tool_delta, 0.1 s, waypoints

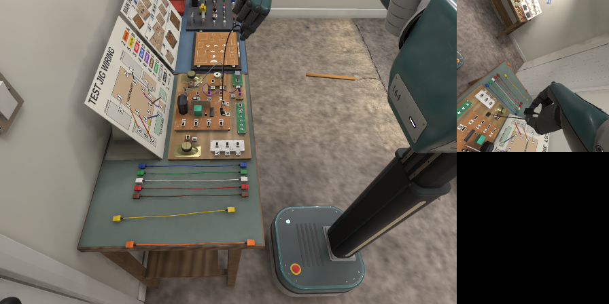R 43 386 635, -44 90 -1, 2 0 -100, 2, tips 16 36 124, 16 61 125, 7 45 63, -10 42 56, -22 42 51. Base. Camera 1550, 1 82 57, 100 -1 0

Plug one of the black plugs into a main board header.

R515462490500504500498t504522491i504476490m500499501r500499501l500500500 B500500500
